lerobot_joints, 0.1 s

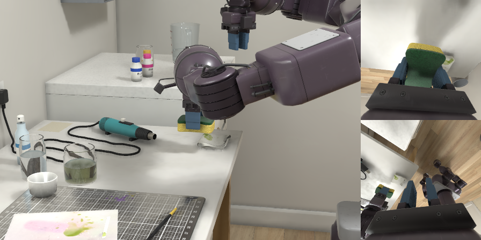R joints 73 80 -33 128 96 -101 111, 547 -266 255, 1 1 -100, -72 -69 -1, 24. L joints 87 40 -64 101 -108 93 -105, 631 23 87, 1 0 -100, -3 -100 0, 53. Torso joints 142. Camera 358 1587 556, 19 -94 -28, -98 -20 0
{"right_j1.pos": 73.2, "right_j2.pos": 80.4, "right_j3.pos": -33.2, "right_j4.pos": 128.1, "right_j5.pos": 95.5, "right_j6.pos": -101.3, "right_j7.pos": 111.3, "right_grip.pos": 26, "left_j1.pos": 87.0, "left_j2.pos": 39.8, "left_j3.pos": -63.9, "left_j4.pos": 100.7, "left_j5.pos": -108.4, "left_j6.pos": 92.9, "left_j7.pos": -105.0, "left_grip.pos": 57, "t1.pos": 141.6}

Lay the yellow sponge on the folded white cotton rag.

{"right_j1.pos": 73.2, "right_j2.pos": 80.3, "right_j3.pos": -33.2, "right_j4.pos": 128.1, "right_j5.pos": 95.5, "right_j6.pos": -101.3, "right_j7.pos": 111.3, "right_grip.pos": 26, "left_j1.pos": 86.6, "left_j2.pos": 36.8, "left_j3.pos": -65.2, "left_j4.pos": 103.4, "left_j5.pos": -109.6, "left_j6.pos": 93.6, "left_j7.pos": -98.9, "left_grip.pos": 54, "t1.pos": 141.6}
